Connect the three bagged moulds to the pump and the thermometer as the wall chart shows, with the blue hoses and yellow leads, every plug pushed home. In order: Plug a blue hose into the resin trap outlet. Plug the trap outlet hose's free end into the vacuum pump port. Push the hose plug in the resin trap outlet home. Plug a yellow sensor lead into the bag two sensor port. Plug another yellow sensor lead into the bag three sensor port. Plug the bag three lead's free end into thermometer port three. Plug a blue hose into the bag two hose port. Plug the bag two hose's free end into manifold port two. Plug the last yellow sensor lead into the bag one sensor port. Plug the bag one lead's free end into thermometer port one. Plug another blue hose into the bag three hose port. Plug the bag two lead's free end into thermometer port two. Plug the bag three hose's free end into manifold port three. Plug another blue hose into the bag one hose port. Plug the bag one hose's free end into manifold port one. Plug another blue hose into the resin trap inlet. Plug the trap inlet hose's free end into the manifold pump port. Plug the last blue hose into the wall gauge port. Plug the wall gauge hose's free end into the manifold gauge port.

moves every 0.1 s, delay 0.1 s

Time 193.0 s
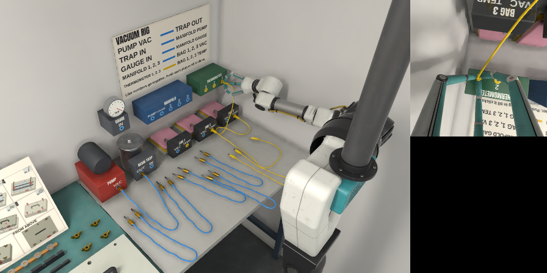C540 R528725614439539569421467449007t500490697i509504697m491505698e624690490

R495498502t500517494i476488489m523486489
R496499502t500519492i473487487m526484487
R496499503
R495499504
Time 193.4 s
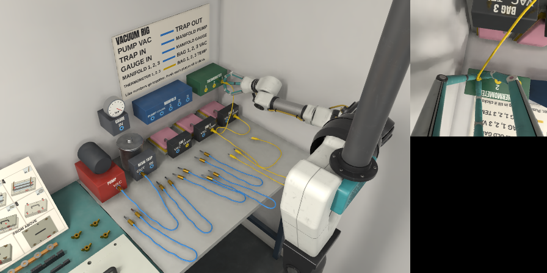C540 R527725615439539569421467449007t500490697i509504697m491505697e623689491

R494499504t500518493
R493499504
R493499505
hold
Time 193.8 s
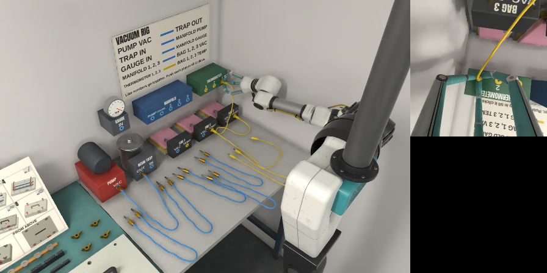C540 R527725615439539569421467449006t500490697i509503697m492505697e621689491

R494499504i472489487m524484488
hold
hold
hold
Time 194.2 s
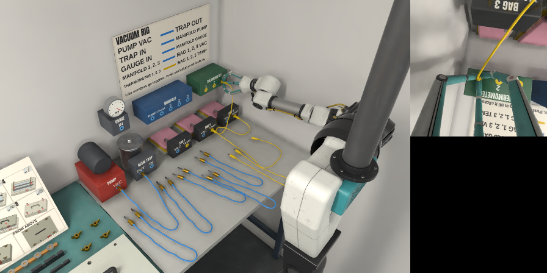C540 R526725616439539569421467449007t500491697i509503697m492505697e620689492

R497498500
R499498499
R500498498
R501498496i471489487m523483488
R502498495
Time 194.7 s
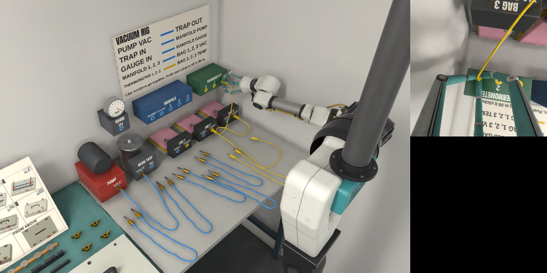C540 R526725616439539569421467449007t500491697i509504697m492505697e621689491

R503498494
Rt501515495i476490489m521485490
Rt501512496i480492491m518487491
Rt501514495i477489489m522486489
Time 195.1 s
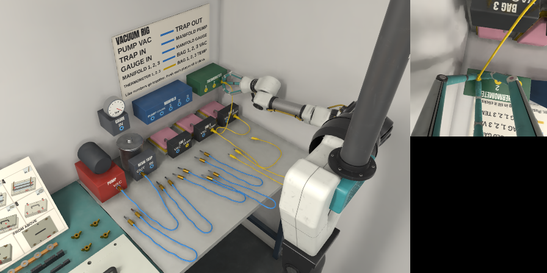C540 R526725615439539569421467448007t500490697i508505697m490505698e622689491

Rt501517493i475487487m525484487
Rt501518493i473486487m526484487
Rt501518493
Rt501518493i474486487m526484486
R501498498
Rt500509497i486493494m514492494
R501498498t500499500i499500500m500500501
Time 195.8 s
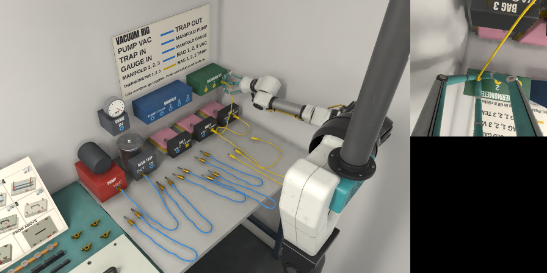C540 R526725615439539569421467448007t500490697i508505698m490505698e622689491

Ri500501500m499500500
R500498498t500498500i501501500m499500500
R500498498i501501499m499500499
Rt500498500m498501500
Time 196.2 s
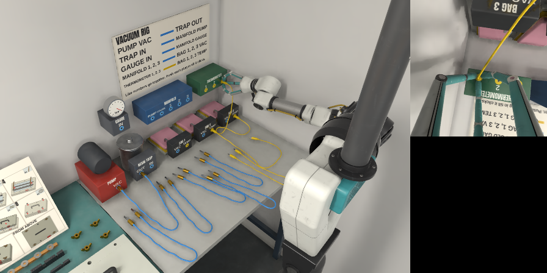C540 R527725616439539569421467449012t500488698i510506698m489506699e622689491

Rt500498500i502501500m497501500
Ri501501500m498501500
Rt500499500i501501500
Rt500497501i503502501m498501501
Rt500496501i504502501m498502501
hold
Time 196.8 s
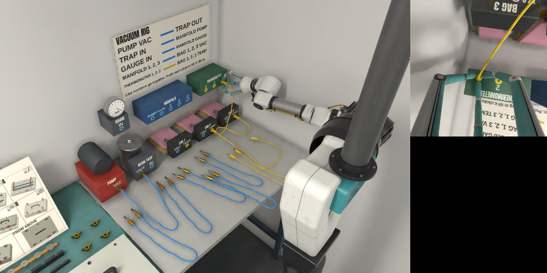C540 R527725616439539569421467449018t500485698i513508698m486507699e622689491

Rt500498501i502501501
Rm499501500
hold
Rt500499500
R500496497
R504489494499500500500
R508480490498500499500
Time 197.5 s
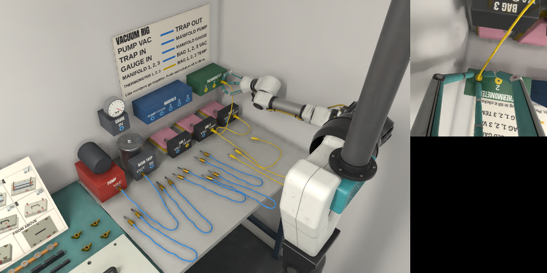C540 R526725615439539569421467449026t500481699i516510700m483509699e622689491

R513477484496499498500
R514480477495498497500
R509489466493498497500
R502497454493498497500i501500500
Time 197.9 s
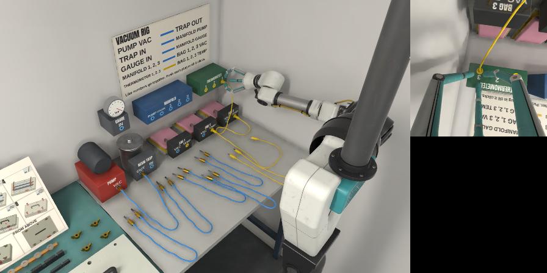C540 R530719612439542567421466449026t500480699i516510700m483509699e630684492

R494502445492498497500
R488505440492497496500
R484507441492497496500
R483510444493498496500
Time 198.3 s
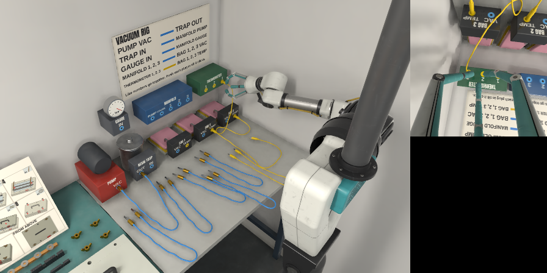C540 R529720596439550562421465451026t500480699i517510700m483509699e639680489

R483514447494498497500
R483517450494498497500
R483520452495498497500
R482524454495498497500
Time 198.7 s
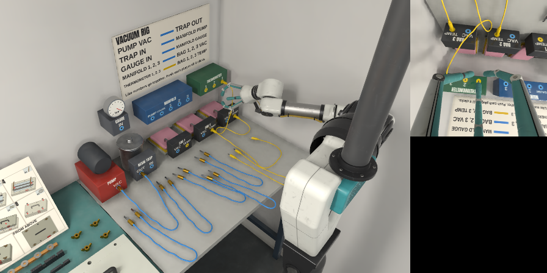C540 R524724578440557557420464452026t500480699i517510700m483509699e642682487

R481527455495499498500
R481530457495499498500
R481533458495499498500
R481534458495498498500
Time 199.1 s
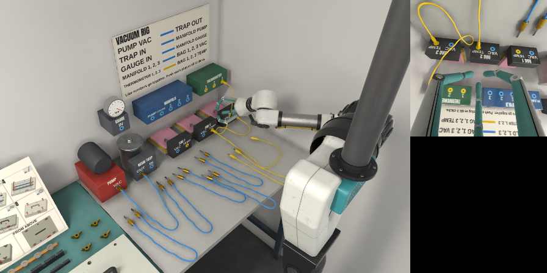C540 R518734563441561553420464453026t500480699i517510700m483509699e640688483

R481534458495498498500
R481534458495498497500
R480533458495499497500
R479533458495499497500
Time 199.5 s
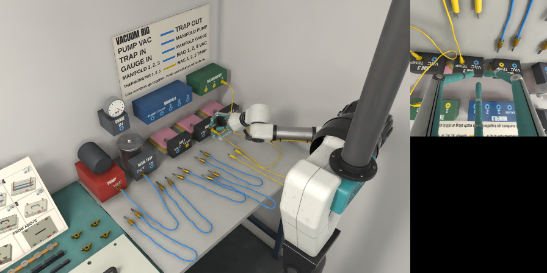C540 R512745550442566548420463453026t500480699i517510700m483509699e636696479

R482531467496499498500
R488530478496499498500
R494526490497499499500
R498522496498499499500
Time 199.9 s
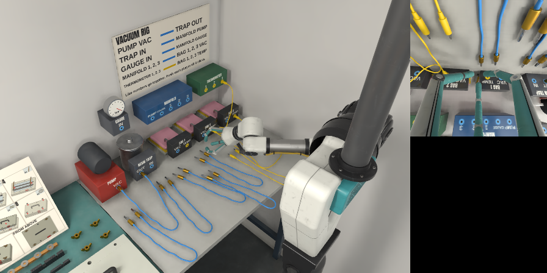C540 R506757538443570544419463454026t500480699i517510700m483509699e631703474

R500514498
hold
hold
hold
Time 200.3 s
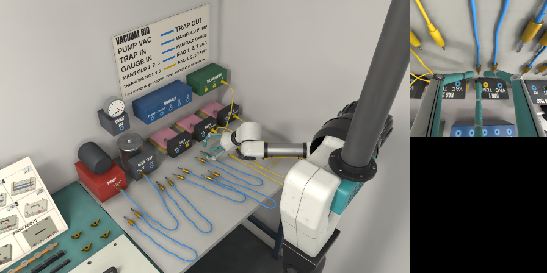C540 R505763538444571542419463454026t500480699i517510700m483509699e629704473

hold
hold
R500499499
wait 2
R500501500
R499503500499500500500
R499507501499499500500
R498509501i499499500
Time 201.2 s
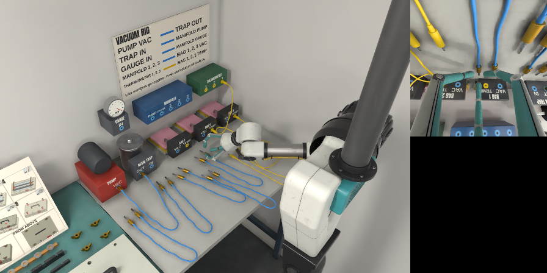C540 R505764538444571542419463454026t500480699i517510700m483509699e629704473

R498511501t500505499i494496498m505497499
R498510500t500502500i498499500m501499500
R499509500t500503499i496498499m504498499
R499506499t500499501i502501501m499501501
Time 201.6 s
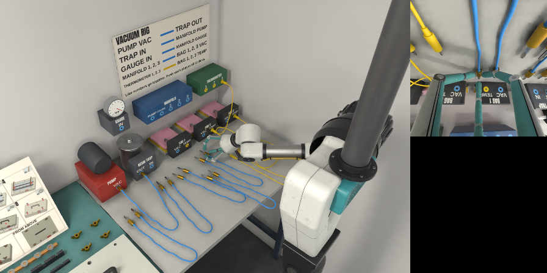C540 R505767539443572541420463454019t500484699i513508699m486508699e628705473

R500503499
Rt500498501
hold
Rt500497501
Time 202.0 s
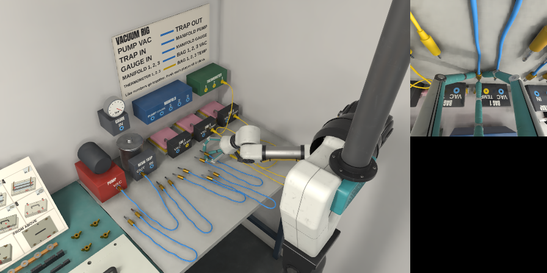C540 R505768539443571541420462454020t500484699i514508699m485509700e627706473

Rt500504501i496498501m505497500
Ri496498500
Rt500505500i495497500m505497500
Rt500502499i496496498m503498499
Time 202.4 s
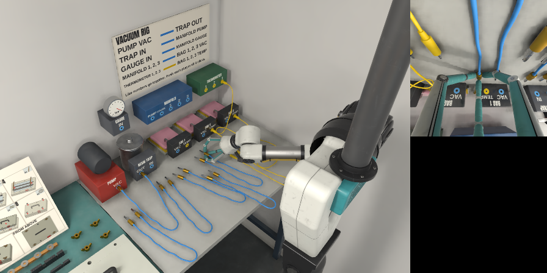C540 R505769539443571541420462454014t500487700i512509700m490506700e627706473

Rt500506497i490492495m507496496
Rm507496496
Rm506498498
R500500498i493492497
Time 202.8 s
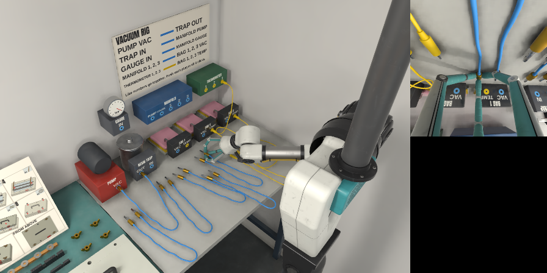C540 R505769539443571541420462454011t500488699i511508699m491505698e627706473

hold
hold
R500495498
R500491498
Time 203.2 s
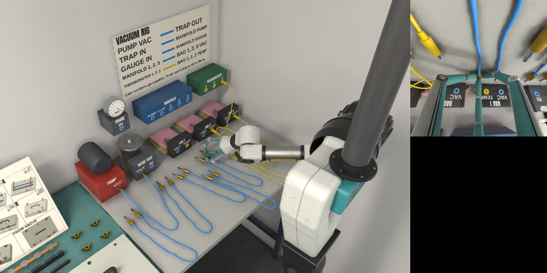C540 R505769539443571541420462454011t500488699i511508699m491505699e627706473

R500487499
R500486500t500504499i495494498m502500499
R501489503500502500500
R502492506501503501500
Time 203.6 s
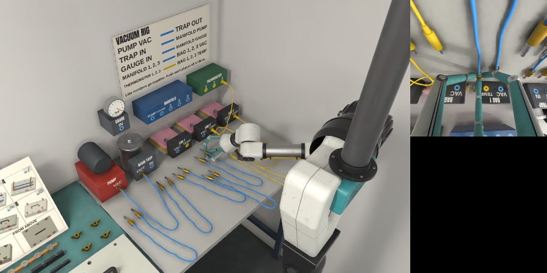C540 R505766539443571541420462454012t500487699i512508700m491505699e628705474

R504494512501504501500
R505495516501504501500
R507495522501504501500
R508496526501503501500i494493497m500499500
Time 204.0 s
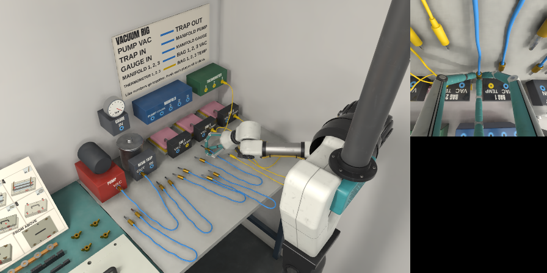C540 R506764543444571544418462457012t500487699i512508700m492505698e627705474

R509497528501503501500
R509498527501503501500
R507498522
R505498517501502501500
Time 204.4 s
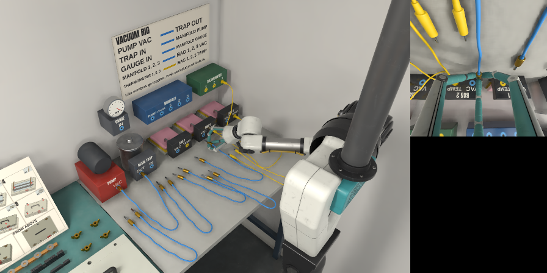C540 R509764553445570546417461460012t500487699i512507699m492505698e627703476

R503498510
R502498504501501500500t500506498
hold
hold
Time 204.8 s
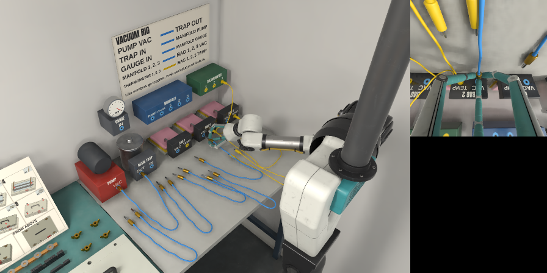C540 R510763557445569547417461460011t500487699i512508699m492505698e626703477

hold
R498498500500501500500
R497497501500502500500
R496497502
R496498502
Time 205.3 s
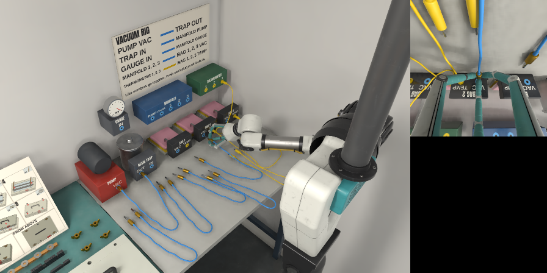C540 R509763557446569548416461461011t500487699i512508699m492505698e625703477

R497498502
R497498501
R497498501
R497498502
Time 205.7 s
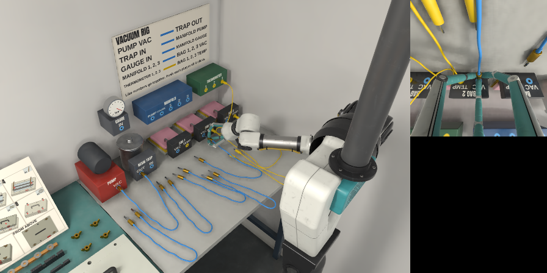C540 R508763558446569549416461462011t500487699i512508699m492505698e624703477

R497499502
R497499502
R497499501
R497498502
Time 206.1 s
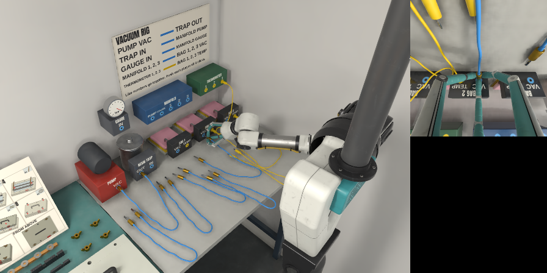C540 R507763559446569548416461462011t500487699i512508699m492505698e623703478

R497498502
R497498502
R497498501
hold
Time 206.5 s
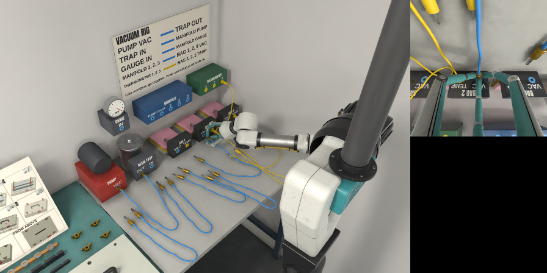C540 R506763560446569548416461462011t500487699i512507699m492505698e621703478

Rt500507498i493493497
Ri492492497m501499500
Rt500508497i491491496m502499500
Ri492492496
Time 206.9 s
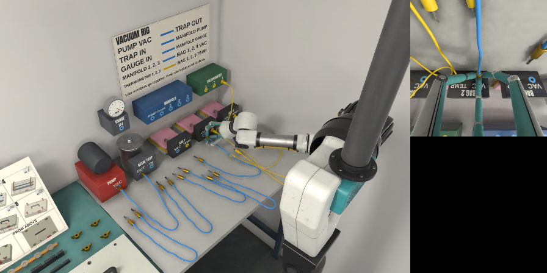C540 R506763561446569548416461462011t500487699i512507699m492505698e621703478

hold
hold
Rt500504499i496496498m501499500
Rt500500501i500500501m499500500
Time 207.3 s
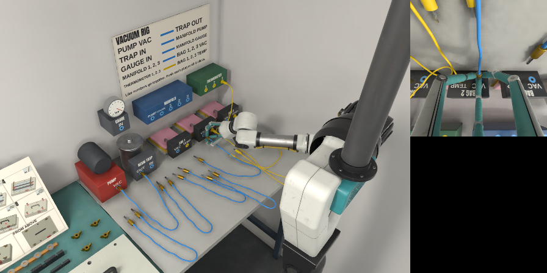C540 R506763561446569548416461462011t500488699i512507699m492505698e621703478

Rt500499500i501500500
Rt500499500i501501500m498501500
R500499499t500498499i501501499m498502500
Rt500497500i502501500m497502500
Rt500496500i503501500m497502500
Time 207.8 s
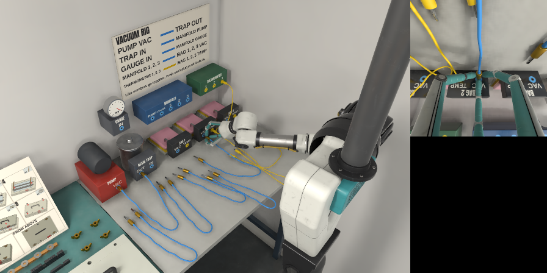C540 R506763561446569548416461462015t500485699i514509699m490505698e621703478

Ri502501500m495503500
Rm495502501
Rm497502501
R501499498501500501500m498501501
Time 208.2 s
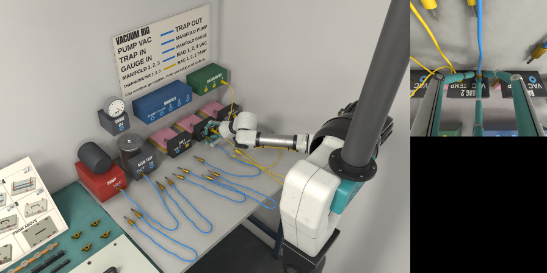C540 R506763561446569548416461462024t500481699i517510699m485509699e621703478

R501500498502500502500
R502501497504500504500
R502502496506501506500t500499500
R502502495508501508500
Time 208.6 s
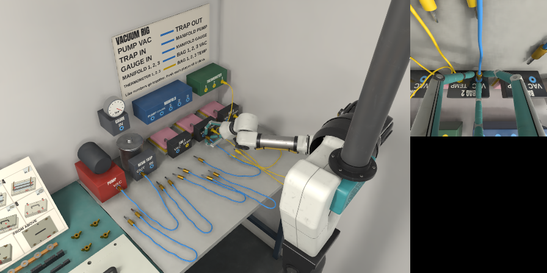C540 R506763561445567550417461461025t500481699i517510699m484509700e621704477

R502503495509501509500
R503503495509501509500
R503504495509501509500
R503504495508501507500
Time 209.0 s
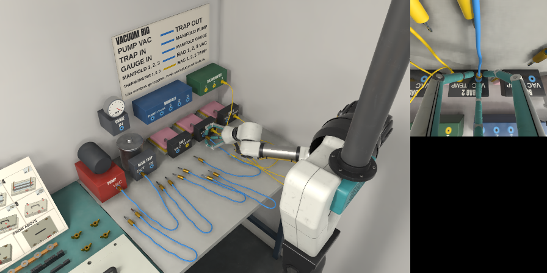C540 R506764560440557556420457458026t500480699i517510699m483510700e622711468

R502502495507501506500
R502501496
hold
hold
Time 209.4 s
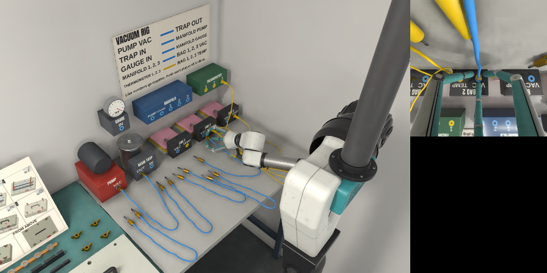C540 R507765559437549560423454456026t500480699i517510699m483510700e620717459

hold
hold
Rt500502500i498499500m502499500
R501499498t500503499i495497498m506497498
Rt500512496i483490494m517490494
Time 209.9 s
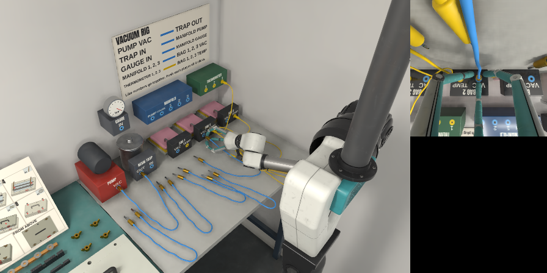C540 R507765559437548561423454456025t500481699i516510699m484509700e620718458

Rt500503501i498498501m503498501
Rt500496502i503502502m498501501
Rt500507497i488493495m512493495
R500499499t500516493i478487489m522487489
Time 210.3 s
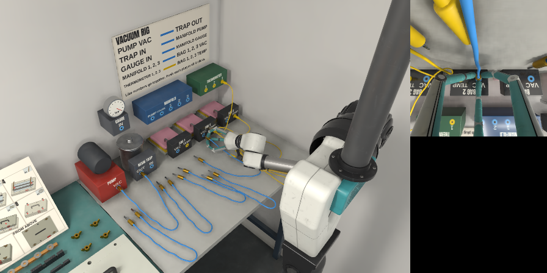C540 R507765559437548561423454456016t500484699i512507699m488507699e620718457

Rt500513495i482490492m519489492
Rt500512496i481489492m520489492
Rt500513495i480488491m521489491
Rt500514495i479487490m522488490
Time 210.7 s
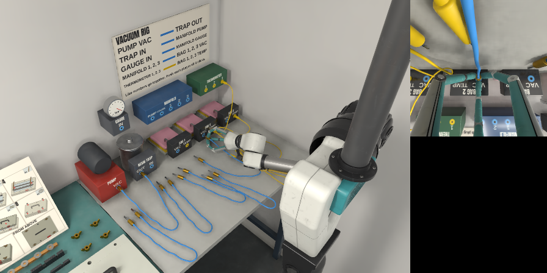C540 R507765559436548561423454456011t500487697i510506698m490505698e620718457

Rt500515494i478487489m524487489
R501498499t500516494i477486488m525486488
Rt500517494i475485488m526486488
R500498500t500518493i474484487m528485487
R498499501t500519493i473484486m529484486
R497499502t500520492i472483485m530484485
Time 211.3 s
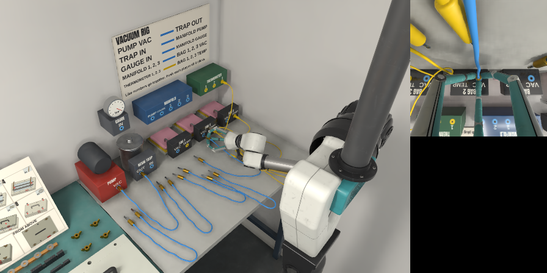C540 R507765559436548561423454456010t500488697i510506698m490505698e620718458

R496499503t500521491i470483484m530483484
R496499505t500522491i469482483m531483484
R495500505t500523490i468481482m532482483
R495500506
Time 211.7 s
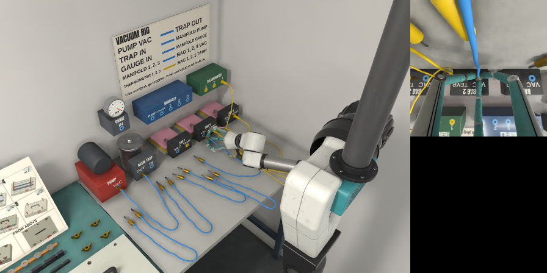C540 R507765560436548561423454456010t500488697i510506698m491505697e620717458

R496500505
R496500505
R496500506
R495500507
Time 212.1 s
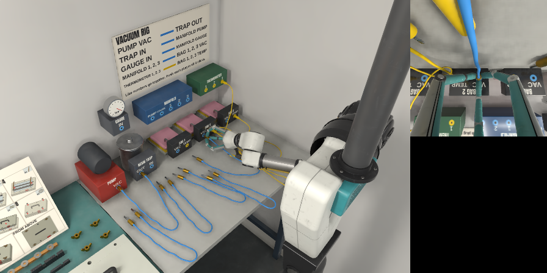C540 R506765561436547561423454455010t500488697i510506698m491506697e618717459

R494500507
R493500508t500522491i466482482m531482484
R493501509
R492501509t500523491i467482483
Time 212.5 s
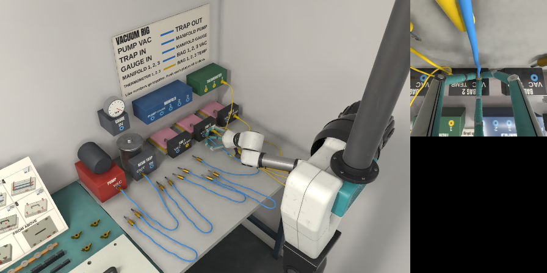C540 R505765561436547561423454455010t500488696i511505698m492505696e617717460

R493501509
R494501508
R494501508
hold
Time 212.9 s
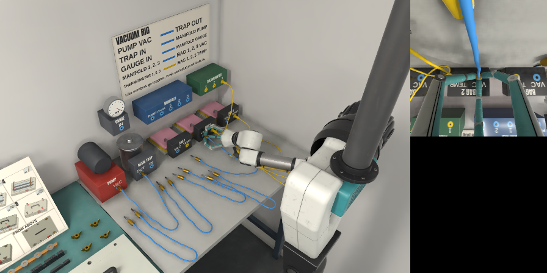C540 R504765563436547561423454455010t500488696i511506698m492505696e616717461

hold
R496501506
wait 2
R497501504
R498501503
R499501501
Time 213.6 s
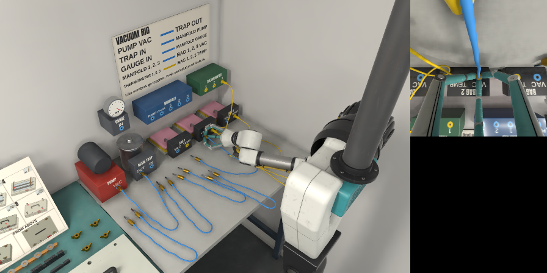C540 R504765563436547561423454455009t500488696i511506698m493505696e615717461

R500501500
R501501499
R502501498
R503500496
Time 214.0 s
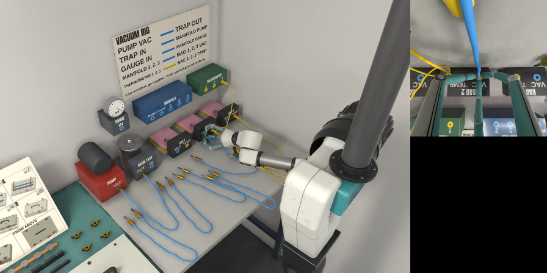C540 R504765563436547561423454455010t500488696i510506698m492505697e616717461

R504500495m531481483
hold
hold
Ri469479483m532481483
